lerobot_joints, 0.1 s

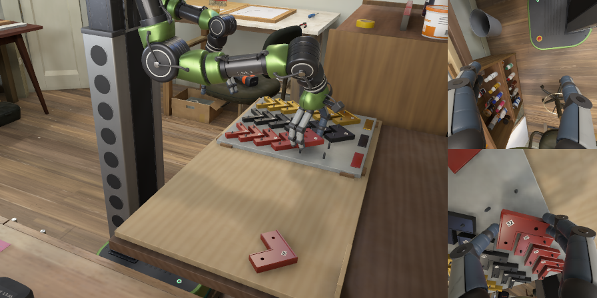R joints -6 10 94 34 -82 122, 550 -112 960, 0 0 -100, -42 -91 0, 73, tips 0 -47 145, 12 41 147, -12 46 147. L joints -11 -51 133 1 -106 -3, 136 202 917, 26 -10 -96, -94 22 -27, 126, tips 0 75 145, 12 -74 147, -12 -74 147. Torso joints 762. Base. Camera 713 -1052 1420, -35 81 -48, 91 41 3
{"right_j1.pos": -5.8, "right_j2.pos": 9.7, "right_j3.pos": 93.8, "right_j4.pos": 33.9, "right_j5.pos": -82.2, "right_j6.pos": 122.3, "right_grip.pos": 58, "right_thumb_x.pos": 0.0, "right_thumb_y.pos": -46.6, "right_thumb_z.pos": 145.3, "right_index_x.pos": 11.5, "right_index_y.pos": 41.0, "right_index_z.pos": 146.7, "right_middle_x.pos": -11.5, "right_middle_y.pos": 45.8, "right_middle_z.pos": 146.7, "left_j1.pos": -11.1, "left_j2.pos": -50.9, "left_j3.pos": 132.6, "left_j4.pos": 0.7, "left_j5.pos": -106.0, "left_j6.pos": -3.0, "left_grip.pos": 100, "left_thumb_x.pos": 0.0, "left_thumb_y.pos": 75.2, "left_thumb_z.pos": 145.4, "left_index_x.pos": 11.5, "left_index_y.pos": -74.1, "left_index_z.pos": 146.5, "left_middle_x.pos": -11.5, "left_middle_y.pos": -74.1, "left_middle_z.pos": 146.5, "t1.pos": 761.8, "forward.pos": 0.0, "left.pos": 0.0, "turn_left.pos": 0.0}

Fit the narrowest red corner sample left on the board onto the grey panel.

{"right_j1.pos": -6.0, "right_j2.pos": 9.6, "right_j3.pos": 93.0, "right_j4.pos": 33.7, "right_j5.pos": -81.1, "right_j6.pos": 122.2, "right_grip.pos": 46, "right_thumb_x.pos": 0.0, "right_thumb_y.pos": -39.8, "right_thumb_z.pos": 145.3, "right_index_x.pos": 11.5, "right_index_y.pos": 40.4, "right_index_z.pos": 146.6, "right_middle_x.pos": -11.5, "right_middle_y.pos": 36.5, "right_middle_z.pos": 146.5, "left_j1.pos": -11.1, "left_j2.pos": -50.9, "left_j3.pos": 132.6, "left_j4.pos": 0.7, "left_j5.pos": -106.0, "left_j6.pos": -3.0, "left_grip.pos": 100, "left_thumb_x.pos": 0.0, "left_thumb_y.pos": 75.2, "left_thumb_z.pos": 145.4, "left_index_x.pos": 11.5, "left_index_y.pos": -74.1, "left_index_z.pos": 146.5, "left_middle_x.pos": -11.5, "left_middle_y.pos": -74.1, "left_middle_z.pos": 146.5, "t1.pos": 761.8, "forward.pos": -0.1, "left.pos": 0.1, "turn_left.pos": 0.0}
